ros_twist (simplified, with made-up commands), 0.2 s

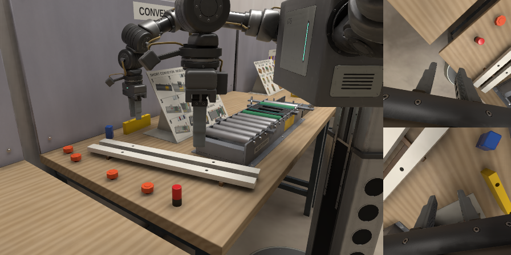R 639 -182 930, 0 0 -100, 60 -80 0, 39. L 410 340 1047, 0 0 -100, 1 -100 0, 39. Base. Camera 422 785 1214, 0 -95 -33, -100 -1 1

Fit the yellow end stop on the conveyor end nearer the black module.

right_twist: {linear: {x: 0.071, y: -0.253, z: -0.045}, angular: {x: 0.01, y: -0.01, z: 0.75}}
right_gripper: {position: 0.039}
left_twist: {linear: {x: 0.000, y: 0.000, z: 0.000}, angular: {x: 0.00, y: 0.00, z: 0.00}}
left_gripper: {position: 0.039}
cmd_vel: {linear: {x: 0.000, y: 0.000}, angular: {z: 0.00}}
